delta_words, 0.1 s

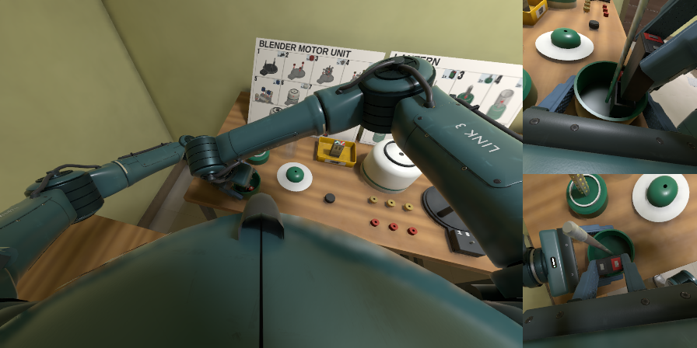R -58 451 311, 19 88 43, 91 0 -41, 34. L -47 527 332, 84 38 -38, -41 0 -91, 91. Base. Head 0 55. Camera 554, 0 82 57, 100 0 0

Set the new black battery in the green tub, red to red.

R down 2 away 1 close 34 L right 0 tipaway 0 close 10
